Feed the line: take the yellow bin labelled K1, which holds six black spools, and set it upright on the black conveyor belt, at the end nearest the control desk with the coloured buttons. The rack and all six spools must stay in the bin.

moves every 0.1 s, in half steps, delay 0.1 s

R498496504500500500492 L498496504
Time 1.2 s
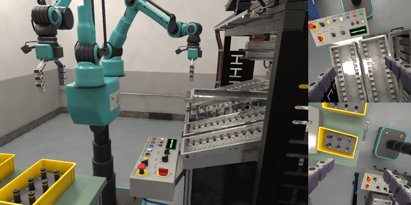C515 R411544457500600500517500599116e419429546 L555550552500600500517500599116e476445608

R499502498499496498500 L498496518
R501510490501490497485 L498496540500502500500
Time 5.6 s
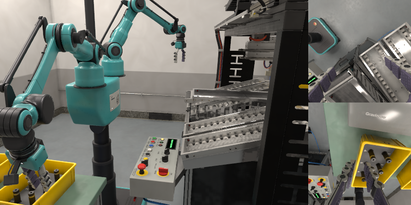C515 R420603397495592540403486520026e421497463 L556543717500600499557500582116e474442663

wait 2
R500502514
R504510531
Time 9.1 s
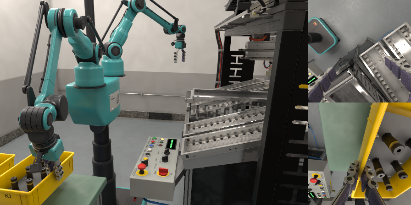C515 R423607418495592539403487519006e422484468 L557543717500600500557500582116e474443664

R508424512
R505450508
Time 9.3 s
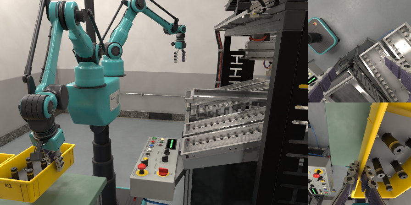C515 R424600419495592539403487519006e423478470 L557543717500600500557500582116e474443664

hold
hold
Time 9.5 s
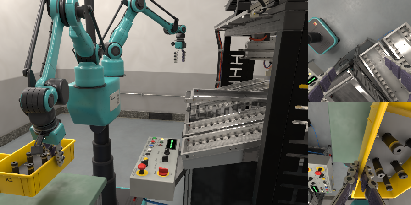C515 R425597420495592539403487519006e423475472 L557543717500600500557500582116e474443663

hold
R498492504501500504500
hold
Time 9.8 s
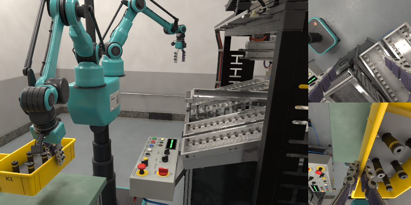C515 R425596420495592539403487519006e423474473 L557543716500600500557500582116e474443663

hold
R518486512501502504500
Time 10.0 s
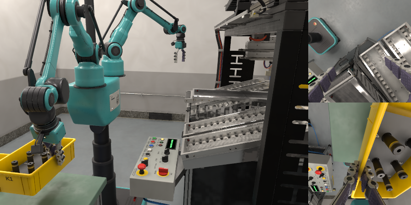C515 R425596420495592539403487519006e423474473 L557543716500600500557500582116e474443664

R539482527501506504500
R568474542501510504500
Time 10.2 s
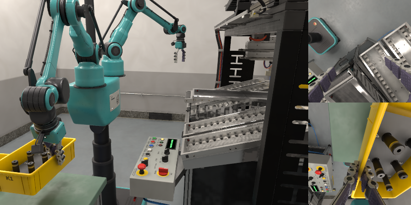C515 R425596420495592539403487519006e423474473 L557543716500600500557500582116e474443664

R588468554501514504500
R604464563499516503500
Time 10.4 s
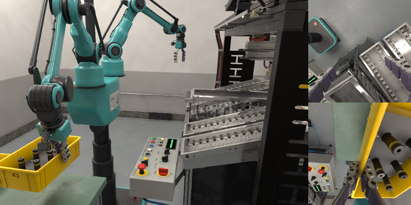C515 R432594424496592539404486522006e427470475 L556543716500600500557500582116e474443664

R612462572499518503500
R617460576501520502500
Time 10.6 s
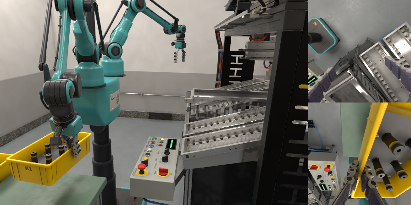C515 R439592428497592539404486526006e429468477 L557543717500600500557500582116e474443664

R618458578501520502500
R618458578501520502500
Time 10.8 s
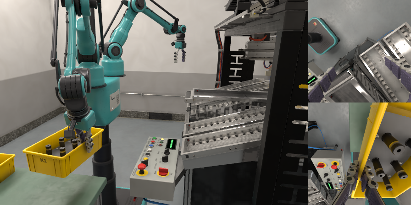C515 R448590434499592539406486531006e433464481 L557543717500600500557500582116e474443663

R618458578501520502500
R618460581501520502500
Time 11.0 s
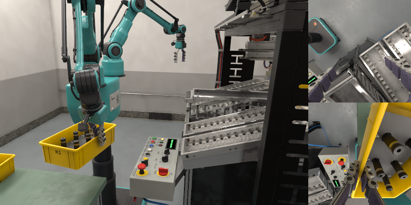C515 R458587440501592539408486537006e437460484 L557543717500600500557500582116e474442663

R618462581501520502500
R616464582501520502500
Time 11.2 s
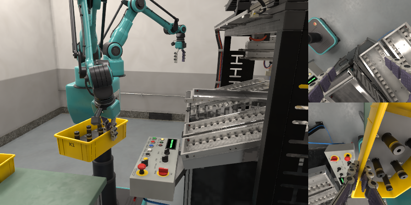C515 R471584448504592538411486544006e443455491 L557543717500600500557500582116e474442663

R615464585501520502500
R614462586503520501500
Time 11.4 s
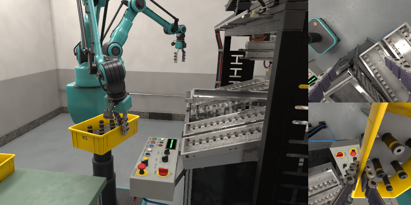C515 R478582453506592538413486547006e445454493 L557543717500600500557500582116e474442663

R612462587503522501500
R612464587503522501500
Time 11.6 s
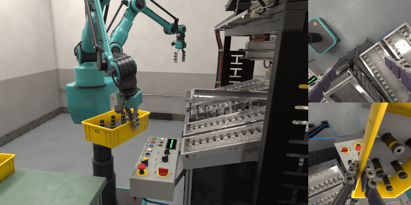C515 R488579460508592538416486552006e448452498 L557543717500600500557500582116e474442663

R610464588502522503500
R611466590502522503500
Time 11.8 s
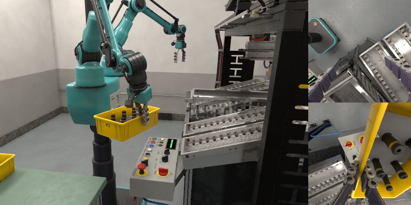C515 R497577467511592537420486558006e450449502 L557543717500600500557500582116e474442663

R610466591501522502500
R608468592503522501500
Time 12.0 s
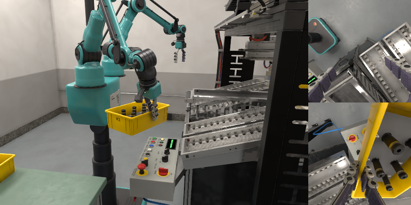C515 R506575475512592536424485563006e453447507 L557543717500600500557500582116e474442663

R606466593503522501500
R605464594503522501500
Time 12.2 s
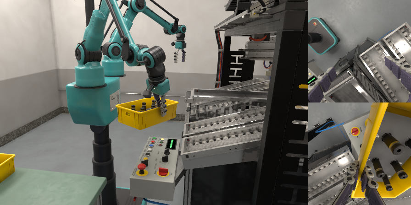C515 R516572482515593535428486568006e455446512 L557544717500600500557500582116e474442663

R604464597503522501500
R604466599503522501500
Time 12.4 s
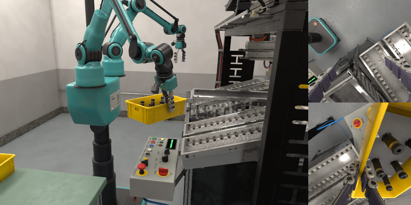C515 R524570490517593534432486572006e457445516 L557544717500600500557500582116e474442663

R603470602503524501500
R603472602504524499500
